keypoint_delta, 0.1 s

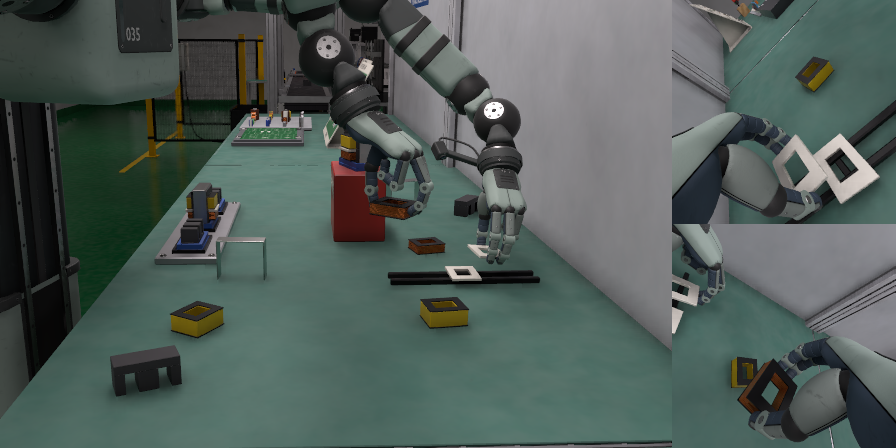R 76 198 844, -1 100 0, 84 1 -54, 44, tips 13 10 104, 20 67 105, 5 67 105, -8 36 47. L 223 291 952, -12 99 -2, -11 0 99, 53, tips 13 -6 105, 20 -72 106, 5 -71 105, -9 -34 51. Base. Camera 342, 0 26 97, 100 -1 0

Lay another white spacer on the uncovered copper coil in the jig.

R500500500512500492487499508t502524495i499488498m500488497r500500500 L497449500498500480514500514t500494500i500501500m500504499r500500499 B500500500
